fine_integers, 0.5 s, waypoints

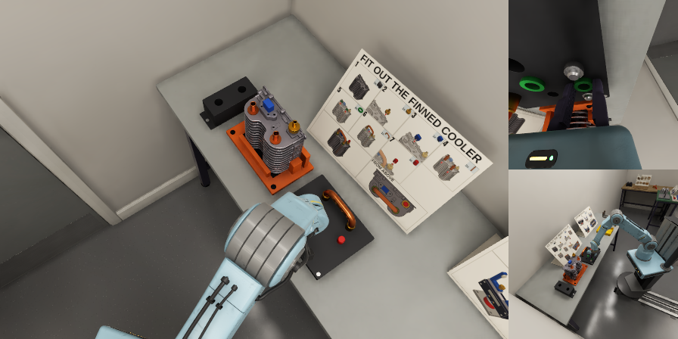R 565 -130 35, 16 20 -97, -78 62 0, 26. Base. Camera 233 -139 1081, 40 12 -91, 30 -95 0
56495,-12960,3469,-12576,26175,1648,2644,0,0,0

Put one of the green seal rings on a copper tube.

56876,-12626,7104,-12213,26325,1594,17,5,0,0
